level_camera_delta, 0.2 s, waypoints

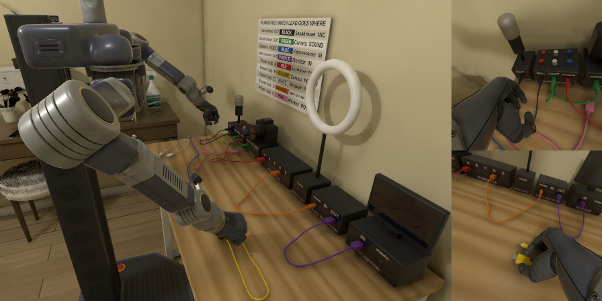R 5 548 603, -14 92 37, 96 3 29, 5, tips 15 32 124, 15 61 126, 7 44 64, -10 42 56, -21 41 51. L -61 466 1281, 19 95 -25, -54 -11 -83, 9, tips 17 -29 107, 18 -64 108, 6 -44 74, -10 -40 66, -21 -39 59. Base. Camera 567, 0 43 91, 100 0 0

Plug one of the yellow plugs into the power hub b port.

R503495501498502502495t502515496i502486495m500501499r499502499l500500500 L500500500500500500499t500500500i500500500m500500500r500500500l500500500 B500500500
